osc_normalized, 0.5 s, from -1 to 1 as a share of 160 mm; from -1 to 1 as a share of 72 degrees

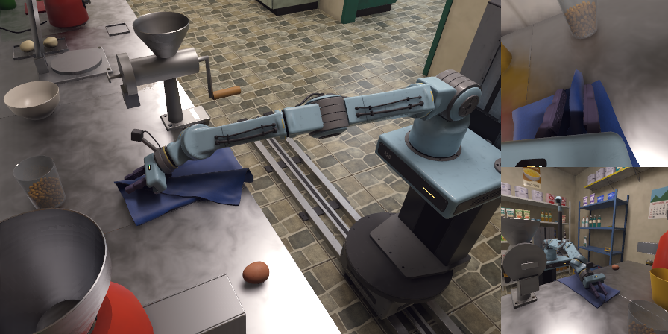R 954 -132 32, 90 -14 -41, -16 -99 0, 28. Base. Camera 973 630 711, -31 -67 -67, -91 41 0

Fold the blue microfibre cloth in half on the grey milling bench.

[-0.269, 0.135, 0.297, 0.011, 0.039, -0.044, 0.18, 0.000, 0.000, 0.000]
